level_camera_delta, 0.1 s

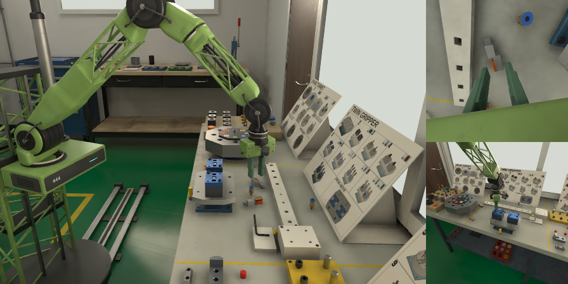R 148 506 1012, 0 100 0, -91 0 -42, 29. Camera 535, 0 35 94, 100 0 0

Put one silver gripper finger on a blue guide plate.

R498508500500501500500
